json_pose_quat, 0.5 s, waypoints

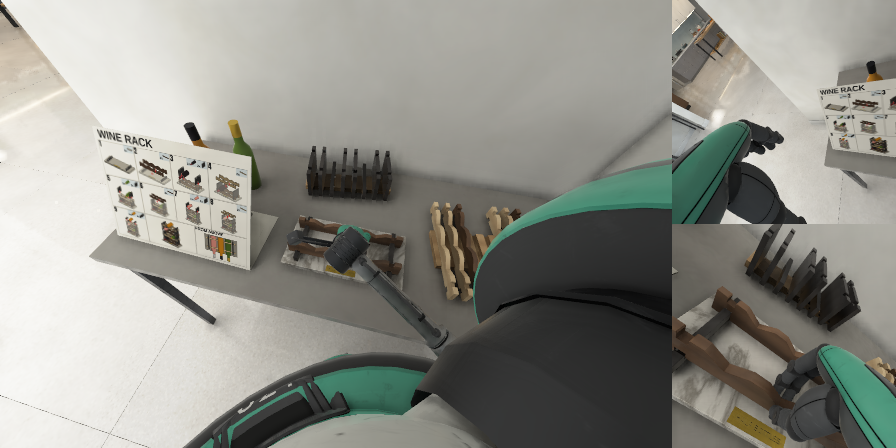R 357 -206 53, -1 2 -100, 77 -64 -2, 8, tips 16 35 124, 24 58 125, 6 58 125, -10 43 56, -22 42 51. L 484 356 517, 0 0 -100, -100 0 0, 96, tips 15 12 123, 21 -106 124, 4 -106 125, -13 -107 122, -28 -104 102. Base. Head -27 50. Camera 93 -35 602, 53 -29 -80, -45 -89 3
{"right": {"position": [0.357, -0.206, 0.053], "rotation": [0.011, -0.905, -0.425, 0.000], "gripper": 0.008, "thumb": [0.016, 0.035, 0.124], "index": [0.024, 0.058, 0.125], "middle": [0.006, 0.058, 0.125], "ring": [-0.010, 0.043, 0.056], "little": [-0.022, 0.042, 0.051]}, "left": {"position": [0.484, 0.356, 0.517], "rotation": [0.001, 0.707, -0.707, 0.000], "gripper": 0.096, "thumb": [0.015, 0.012, 0.123], "index": [0.021, -0.106, 0.124], "middle": [0.004, -0.106, 0.125], "ring": [-0.013, -0.107, 0.122], "little": [-0.028, -0.104, 0.102]}, "base": [0.000, 0.000, 0.000], "head": [-0.470, 0.873]}

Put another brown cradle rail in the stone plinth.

{"right": {"position": [0.357, -0.206, 0.043], "gripper": 0.000, "thumb": [0.017, 0.047, 0.120], "index": [0.023, 0.053, 0.123], "middle": [0.006, 0.052, 0.122], "ring": [-0.011, 0.042, 0.056], "little": [-0.021, 0.041, 0.052]}, "head": [-0.468, 0.872]}
